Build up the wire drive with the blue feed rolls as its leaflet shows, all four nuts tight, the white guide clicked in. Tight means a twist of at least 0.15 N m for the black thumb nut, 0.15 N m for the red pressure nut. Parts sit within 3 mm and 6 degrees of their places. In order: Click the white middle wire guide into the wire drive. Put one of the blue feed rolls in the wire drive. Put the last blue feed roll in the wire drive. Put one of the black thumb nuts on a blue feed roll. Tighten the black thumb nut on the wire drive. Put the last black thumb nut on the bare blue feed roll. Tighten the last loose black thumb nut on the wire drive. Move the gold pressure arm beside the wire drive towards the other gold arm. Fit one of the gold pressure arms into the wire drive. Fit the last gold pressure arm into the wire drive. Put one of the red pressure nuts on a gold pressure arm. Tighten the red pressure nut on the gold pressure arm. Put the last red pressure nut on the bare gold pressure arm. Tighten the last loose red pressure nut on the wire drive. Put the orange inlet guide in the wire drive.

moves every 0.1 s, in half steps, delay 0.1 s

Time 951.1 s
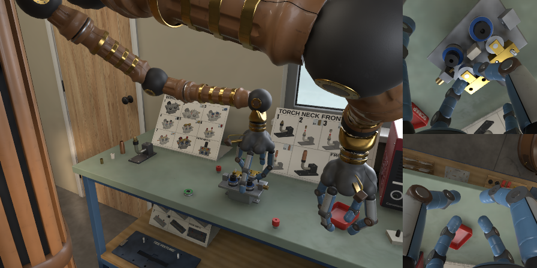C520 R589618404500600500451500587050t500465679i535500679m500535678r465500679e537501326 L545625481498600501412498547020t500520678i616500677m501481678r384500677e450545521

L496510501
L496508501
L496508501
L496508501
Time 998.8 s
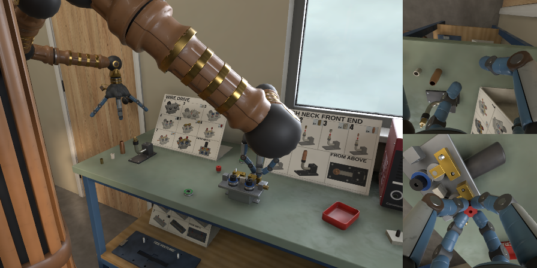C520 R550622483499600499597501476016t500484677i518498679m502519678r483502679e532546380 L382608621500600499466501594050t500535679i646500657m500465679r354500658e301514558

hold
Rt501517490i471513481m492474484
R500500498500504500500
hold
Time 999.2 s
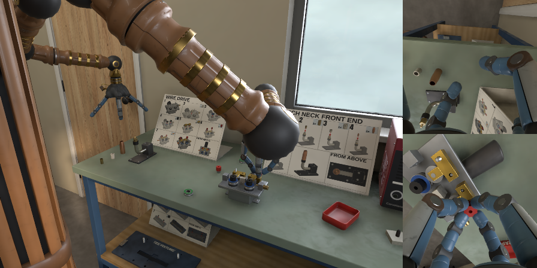C520 R550622483499600499596501472016t500484678i518498679m502519678r483502679e532547380 L382608621500600499466501594050t500535679i646500657m500465679r354500658e301514558

Rt501517489i471514480m491474483r529490480
Rt501513492i476506485m493480488r522496486
R500498498t500505498i492504496m498493497r508497496
R500496498t500499500i501500500m501500500r499500500
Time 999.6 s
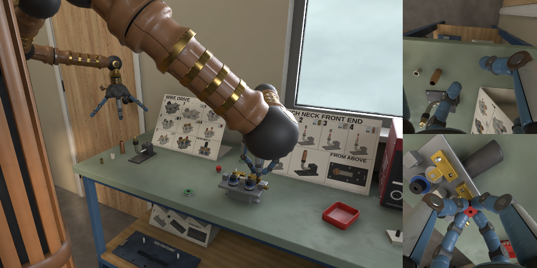C520 R550622483499600499596501471016t500483678i518498679m501519678r482502679e532547380 L382608621500600499466501594050t500535679i646500657m500465679r354500658e301514558

R500496498t500499500i501500500m500501500
Rt500498499i502500499m500502499r499500499
Rt500498499i502501499m499502499r499500499
R499496496t500495500i507501500m499506500r494499500
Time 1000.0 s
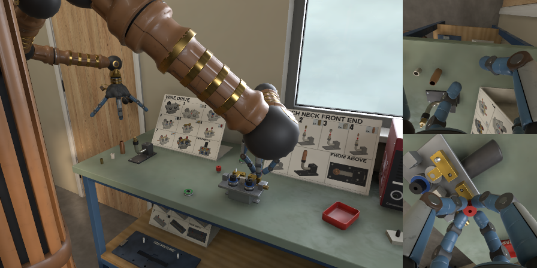C520 R551621483499600499595501470021t500480678i520498679m502521678r480502679e532547380 L382608621500600499466501594050t500535679i646500657m500465679r354500658e301514558

R499480496t500493501r492498500
R496466501502496500500t500496501i504501501m499503501r495498500
R483460521500474500500t500496501i504501500m499503501r496499500e524474521
R468462544500452498500e534462544
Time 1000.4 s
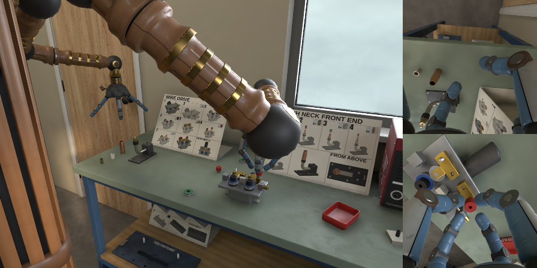C520 R550617483499600500596501471032t500474679i526499679m501526678r473500679e532546380 L382608621500600499466501594050t500535679i646500657m500465679r354500658e301514558

R457480559500438498500t500498500i502501500e529466557
R452502562500432500500e521472564
R450516563500430502500e514476568
R450520563502430502500e510478571
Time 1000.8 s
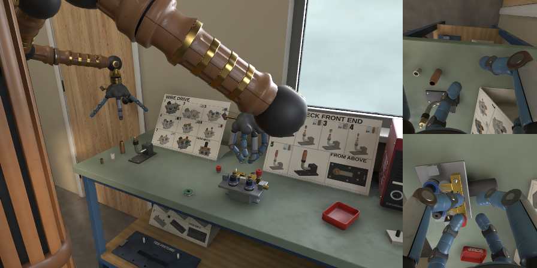C520 R540614497500600499598500522036t500472679i528500679m500528679r472500679e538539391 L382608621500600499466501594050t500535679i646500657m500465679r354500658e301514558

R452524562502430500500e506480571
R451524559502430500500e499482571
R450522561502430500500e495482574
R452524564502430500500e492482578
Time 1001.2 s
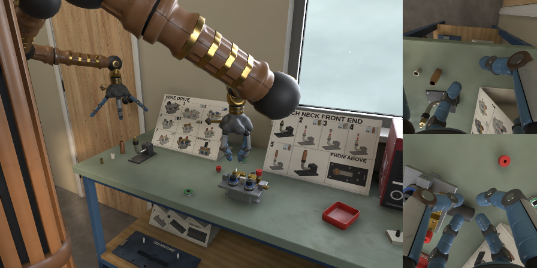C520 R531619510500600499576501565036t500472679i528500679m500528679r471500679e540534407 L382608621500600499466500594050t500535679i646500657m500465679r354500658e301514558

R452528564504430501500e486486579
R453530560504432501500e480488576
R457540550502440500500
R467548540502452498500
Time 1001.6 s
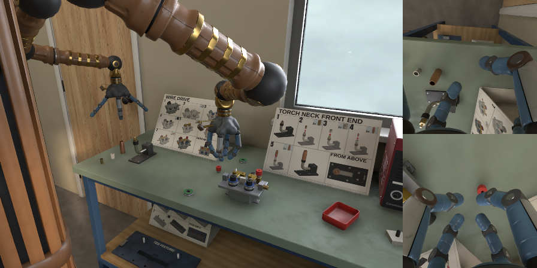C520 R519627526500600499527501596036t500472679i528500679m500528679r471500679e537530424 L382608621500600499466501594050t500535679i646500657m500465679r354500658e301514558

R481546521502474498500
R495536503502492500500
R501520496
hold
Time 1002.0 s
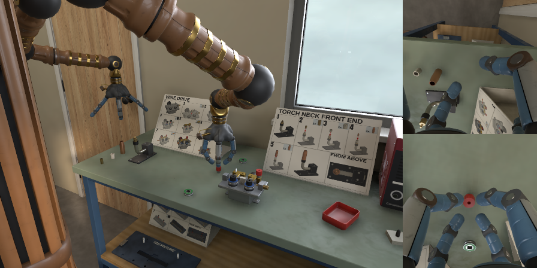C520 R515636531500600499509501600036t500472679i528500679m500528679r471500679e531533432 L382608621500600499466501594050t500535679i646500657m500465679r354500658e301514558

hold
hold
R501508496
R501518496
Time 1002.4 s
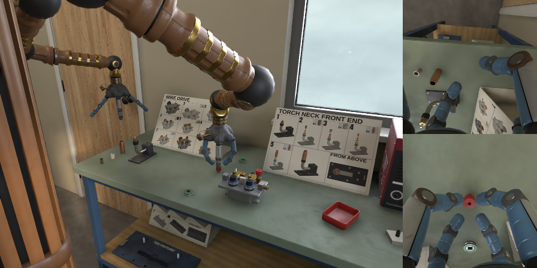C520 R515636531500600500510500600036t500472679i528500679m500528679r471500679e531533432 L382608621500600499466501594050t500535679i646500657m500465679r354500658e301514558

R501522496
R501524496e492506511
R501522496e492504511
R500518498
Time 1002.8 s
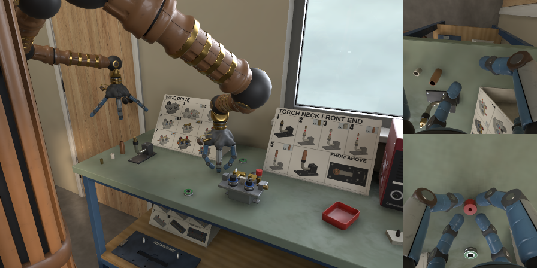C520 R516642530500600500510500600036t500472679i528500679m500528679r471500679e530535432 L382608621500600499466501594050t500535679i646500657m500465679r354500658e301514558

R500510498
hold
hold
Rt500505500i495500500m500494500r505500500
hold
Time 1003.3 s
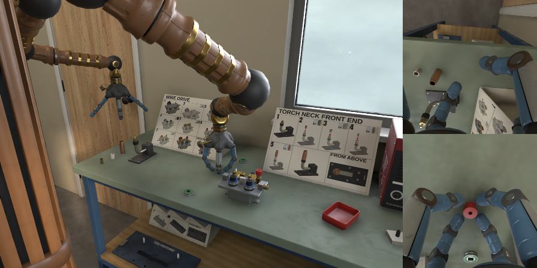C520 R516644530500600500510500600036t500472679i528500679m500528679r472500679e529536433 L382608621500600499466501594050t500535679i646500657m500465679r354500658e301514558

Rt500505500i494500500m500494500r505500500
Rt500505500i494500500m500494500r506500500
Rt500505500i494500500m500494500r506500500
Rt500505500i494500499m500494499r506500499
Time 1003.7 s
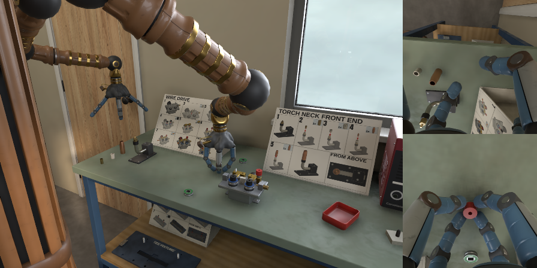C520 R516644530500600500510500600022t500479679i521500680m500521680r478500679e529536433 L382608621500600499466501594050t500535679i646500657m500465679r354500658e301514558

Rt500501500i498500499m500498499r506500499
Rt500503498i495500497m500494497r504500498
Rt500507496i488500494m500488494r510500495
Rt500512494i482500491m500482491r515500491
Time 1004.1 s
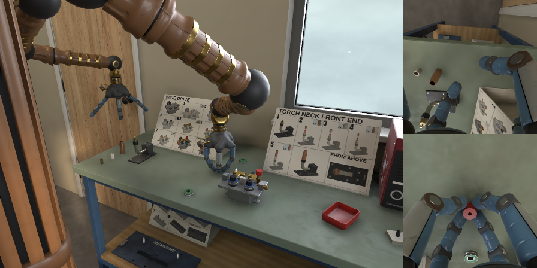C520 R516644530500600500510500600019t500481679i520500679m500519680r481500679e529536433 L382608621500600499466501594050t500535679i646500657m500465679r354500658e301514558

Rt500509495i486500493m500486492r512500493
hold
hold
R499478496
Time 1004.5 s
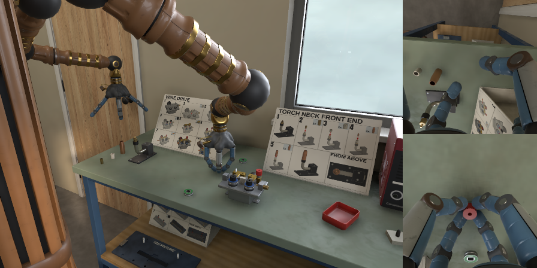C520 R516644530500600500510500600017t500481679i519500679m500518679r482500679e529536433 L382608621500600499466501594050t500535679i646500657m500465679r354500658e301514558

R502458492500494500500
R508452479500470500500t500509495i486501492m500486492r513499493
R511456466500444500500t500510494i484501491m500484491r514499492e537464477
R517458457500432500500t500512494i482501490m500482490r516499491e543456472
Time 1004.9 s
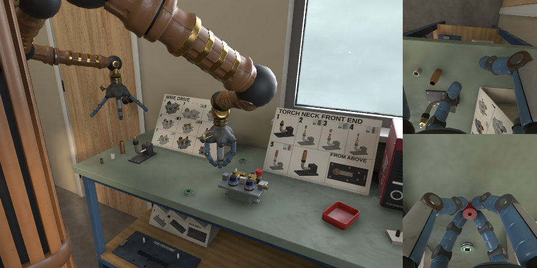C520 R517636528500600500494500600017t500481678i518500679m500518679r482500679e532533430 L382608621500600499466501594050t500535679i646500657m500465679r354500658e301514558

R518460453500426502500r517500491e539456469
R518462451500424502500t500512494e535456469
R518464451498424500500e533456470
R518464453498424500500e530454474
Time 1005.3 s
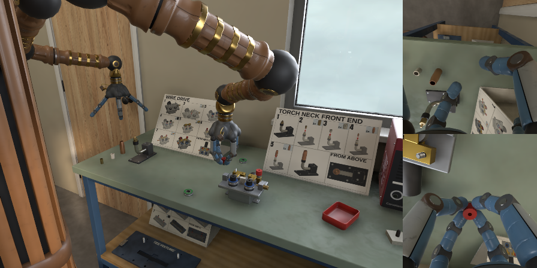C520 R521627518500600501441499581017t500482679i518500679m500518679r482500679e542523421 L382608621500600499466501594050t500535679i646500657m500465679r354500658e301514558

R516462454498424502500e530452474
R518460455500424502500e528450473
R518464453500424502500e527452471
R522466452500424500500e524452472
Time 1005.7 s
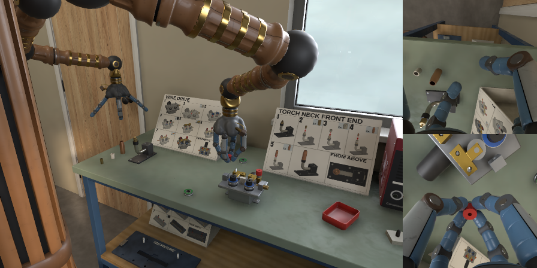C520 R524619508500600501406500534017t500482679i518500679m500518679r482500679e549512414 L382608621500600499466501594050t500535679i646500657m500465679r354500658e301514558

R521472449498426500500e520456472
R518482451498430500500e516462473
R516498454500438502500e511474476
R511514468500460502500
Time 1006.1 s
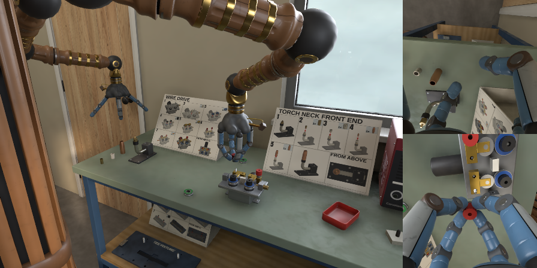C520 R529615497500600500402500479017t500482679i518500679m500518679r482500679e554502406 L382608621500600499466501594050t500535679i646500657m500465679r354500658e301514558

R503524484500484500500
R499518494498496500500
R500506498
hold
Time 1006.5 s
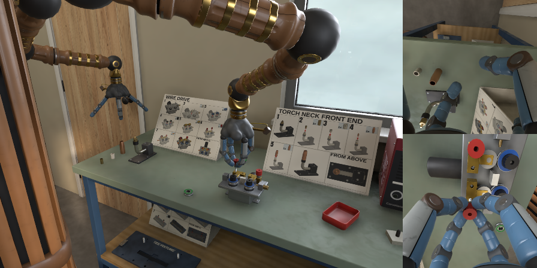C520 R530619494500600500406499467017t500482679i518500679m500518679r482500679e555502404 L382608621500600499466501594050t500535679i646500657m500465679r354500658e301514558

hold
hold
R499502496
R497508495
R497510495502500498500
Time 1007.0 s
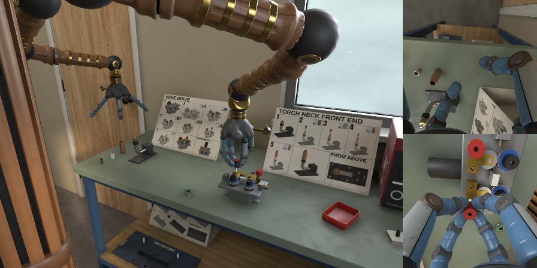C520 R530619494500600499406499467017t500482679i518500679m500518679r482500679e555502404 L382608621500600499466501594050t500535679i646500657m500465679r354500658e301514558

R499510496
R499508496
R498508498
R498508498
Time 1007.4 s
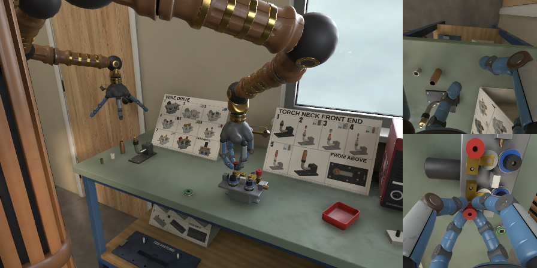C520 R530622494500600500406500467017t500482679i518500679m500518679r482500679e554504403 L382608621500600499466501594050t500535679i646500657m500465679r354500658e301514558

R500508498
hold
R499498496
hold
hold
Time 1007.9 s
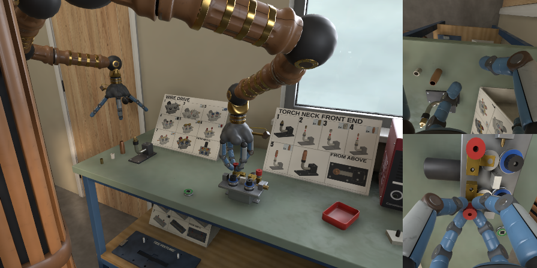C520 R530623494500600500406500467016t500482679i518500679m500518679r482500679e554505404 L382608621500600499466501594050t500535679i646500657m500465679r354500658e301514558

hold
hold
hold
R498498498500542500500t500514492i480500488m500480489r519499488
R498498498500584500500
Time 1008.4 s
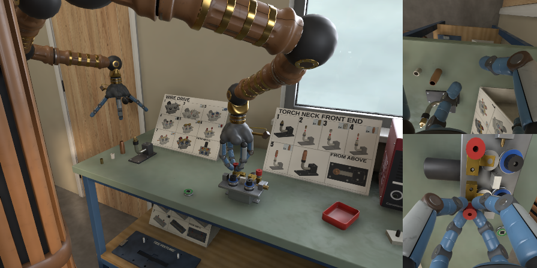C520 R530623494500600500404500471016t500482679i518500679m500518679r482500679e554505404 L382608621500600499466501594050t500535679i646500657m500465679r354500658e301514558

R498498498500596500500t500515491i478501487m499478488r521499487e489538485
R498498498500598500500t500518489i474501484m499475485r524499485e488538487
R498498498500598500500t500520487i471501481m499472482r527499482e485542485
R498498498500598500500t500520488e483544484
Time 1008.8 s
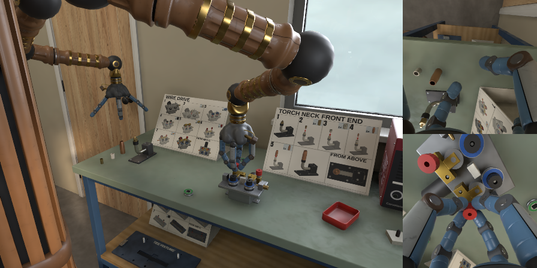C520 R530623494500600500406500535016t500482678i518500679m501518679r482500678e552513400 L382608621500600499466501594050t500535679i646500657m500465679r354500658e301514558

R499498496500600500500e481544484
R499498496500602498500i472501482e479548485
R498498498500602498500e476550487
R498496498500602500500e474550488
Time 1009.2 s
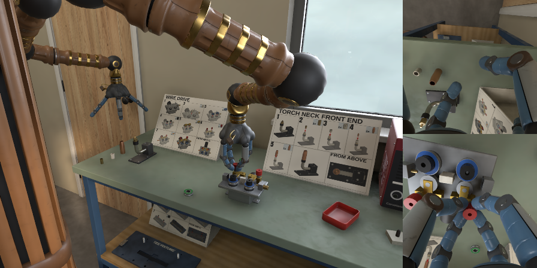C520 R530623495500600500466501594016t500482678i518500679m500518679r482500678e548523395 L382608621500600499466501594050t500535679i646500657m500465679r354500658e301514558

R498498498500602500500e471550490
R498498498500602498500e469550492
R498498498500602498500e467552493
R498498498500602500500e464552495
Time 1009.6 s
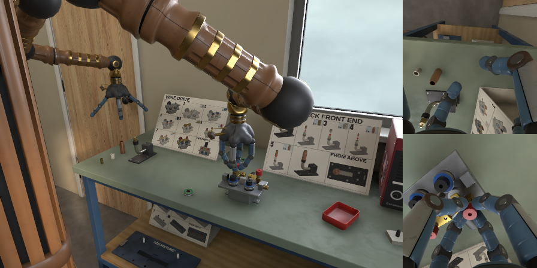C520 R530623495500600499543500590016t500482678i518500679m500518679r482500678e541534392 L382608621500600499466501594050t500535679i646500657m500465679r354500658e301514558

R498498498500604500500e460554498
R498498498500604500500e457554499
R498498498500602498500e455552501
R498498498500602498500e452550504
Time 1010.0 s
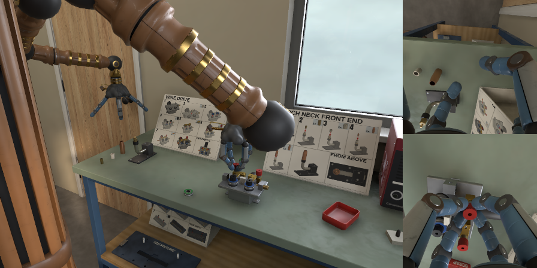C520 R530623494499600499595501532016t500482678i518500679m500518679r482500678e532547390 L382608621500600499466501594050t500535679i646500657m500465679r354500658e301514558

R498498498500602500500e449550508
R498498498500602500500e447548511
R498498498500594498500e450542512
R498498498500580498500t500518489i474501484m500474483r525499484e458534514
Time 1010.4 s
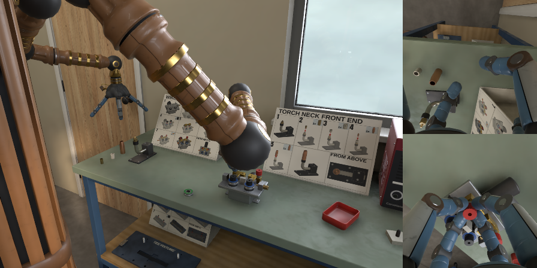C520 R530623494499600500590501456016t500482678i518500679m500518679r482500678e521558390 L382608621500600499466501594050t500535679i646500657m500465679r354500658e301514558

R498498498500560500500t500508496i488500494m500488494r512499494e469524512
R498498498500540500500t500499500i501500500m500500501r500500501e479514512
R500490500500522498500t500499500m500501500r499500500e492506509
R500482500500504498500t500499499i501500499m500501499r499500499e507496508
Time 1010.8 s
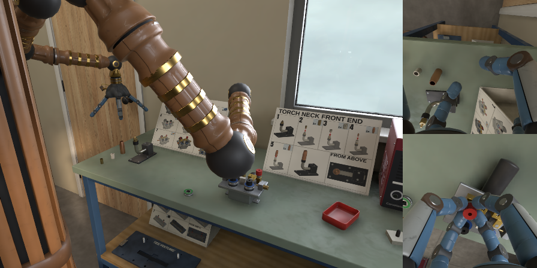C520 R530623494499600500566501425018t500481679i519500679m501519680r482500679e513564392 L382608621500600499466501594050t500535679i646500657m500465679r354500658e301514558

R500482500500468498500t500498499i501500499m500501498r499500498e526480503
R500490498500426500500t500496500i504500500m500503499r497500499e547464498
R501496496500404500500t500497500r497500499e556454495
R503498496500398500500e556450495
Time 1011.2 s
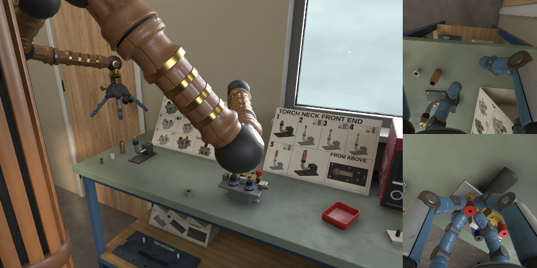C520 R530620494500600500587500451025t500478678i522500679m501522679r478500678e518560391 L382608621500600499466501594050t500535679i646500657m500465679r354500658e301514558

R501498496500396502500m500502500r499500500e555448499
R500500498500398502500t500499501r499500501e553448501
R500498498502398502500e548446504
R498498498500398502500e546446505
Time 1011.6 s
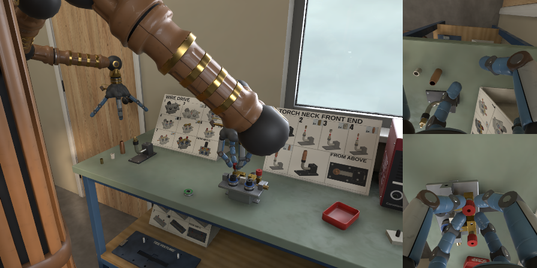C520 R531620495501600500596499528028t500476679i524500679m501524679r476500678e530549390 L382608621500600499466501594050t500535679i646500657m500465679r354500658e301514558

R499498496500400502500e543446509
R499498496500400502500m499500500e539446510
R500496498502398502500e536446512
R500498498502398502500e534448515
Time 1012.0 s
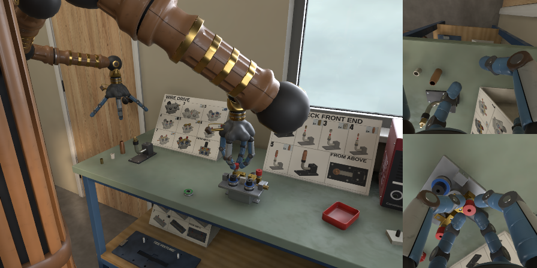C520 R530620495501600500548500588029t500476679i524500679m500525679r476500679e540537391 L382608621500600499466501594050t500535679i646500657m500465679r354500658e301514558

R500498498500400500500e529450516
R500498498500400500500e527450520
R501498496500398502500e525450519
R501498496500398502500e523452519
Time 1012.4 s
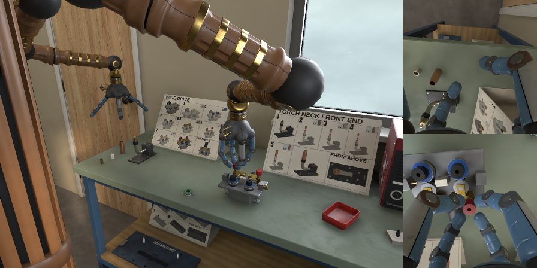C520 R530620495501600500482500598029t500476679i524500679m500525679r476500679e546525394 L382608621500600499466501594050t500535679i646500657m500465679r354500658e301514558

R500496498500400500500e520454521
R501496496500402500500e516458520
R499498496500404502500e514460521
R498500498500404502500e512460523
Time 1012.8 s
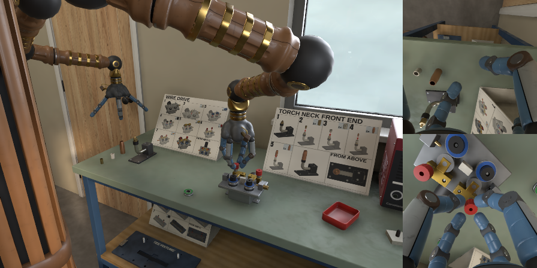C520 R530620495500600500413501549029t500476679i524500679m500524679r476500679e551515398 L382608621500600499466501594050t500535679i646500657m500465679r354500658e301514558

R500498498502404500500e512462523
R500498498502402500500e510464520
R499498496500402500500e508466522
R501498496500404500500e505466524
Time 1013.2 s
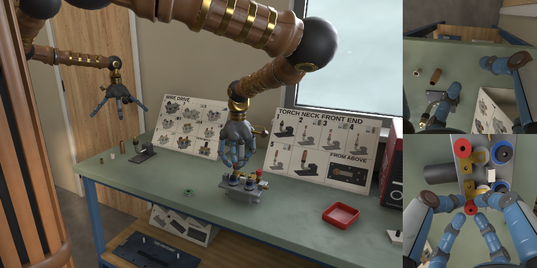C520 R530620495500600500403500476029t500476679i524500679m500525679r476500679e554506402 L382608621500600499466501594050t500535679i646500657m500465679r354500658e301514558

R499498496500414500500t500505500i495500500m500495500r504500500e504472521
R500498498500440500500r505500500e503482515
R501498496500466500500t500505500i494500500m500494500r505500500e502490509
Rt500505500i494500500m500499500r505500500
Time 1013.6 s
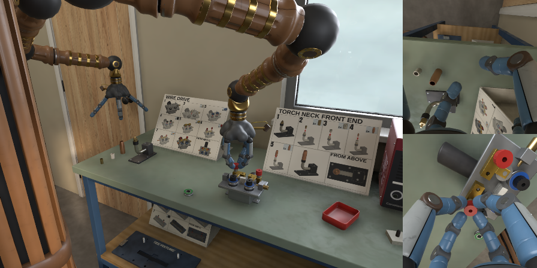C520 R530620494500600500430500429022t500480679i520500679m499521680r479500679e555500406 L382608621500600499466501594050t500535679i646500657m500465679r354500658e301514558

Rt500505500i499500499m501499499r506500500
Rt500503498i494500497m501494497r504500498
Rt500509494i483500491m501482491r515500491
R499500496500514500500t500514491i476500486m501475486r522500486
